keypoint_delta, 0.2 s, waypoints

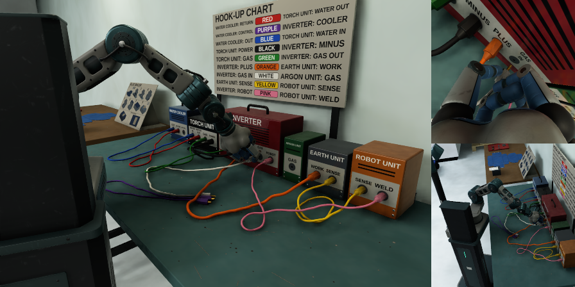R 115 330 933, 51 76 41, 63 0 -78, 11, tips 0 -14 157, -12 0 129, 0 16 156, 24 0 97. Base. Camera 391, -1 28 96, 100 2 0

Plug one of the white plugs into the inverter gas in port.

R508501505504503488490503506t500510495i500500500m500490495r500500502
